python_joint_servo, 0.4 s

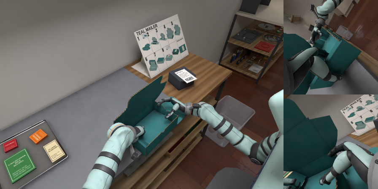R joints 10 13 1 109 68 -40 49, 530 -154 922, 39 91 -17, 92 -38 9, 60, tips 4 -10 101, 17 60 105, 7 66 106. L joints 64 44 -59 98 92 -59 -15, 512 35 881, 25 -3 -97, -6 100 -5, 54, tips 13 -6 104, 18 -73 105, 4 -73 105. Torso joints 234. Base. Camera 170 332 1575, 52 -51 -68, -70 -72 0
right.servo_j([0.176, 0.226, 0.012, 1.908, 1.188, -0.692, 0.862])
right.gripper.move(0.060)
right.move_thumb(0.004, -0.010, 0.101)
right.move_index(0.017, 0.060, 0.105)
right.move_middle(0.007, 0.066, 0.106)
left.servo_j([1.121, 0.769, -1.027, 1.711, 1.599, -1.025, -0.264])
left.gripper.move(0.054)
left.move_thumb(0.013, -0.006, 0.104)
left.move_index(0.018, -0.073, 0.105)
left.move_middle(0.004, -0.073, 0.105)
torso.move(0.234)
base.move(0.000, 0.000, 0.000)

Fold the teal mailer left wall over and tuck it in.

right.servo_j([0.177, 0.226, 0.012, 1.897, 1.193, -0.694, 0.866])
right.gripper.move(0.059)
right.move_thumb(0.003, -0.010, 0.101)
right.move_middle(0.003, 0.064, 0.106)
left.servo_j([1.118, 0.769, -1.026, 1.702, 1.604, -1.022, -0.276])
left.gripper.move(0.041)
left.move_thumb(0.013, -0.013, 0.104)
left.move_index(0.018, -0.066, 0.105)
left.move_middle(0.004, -0.067, 0.105)
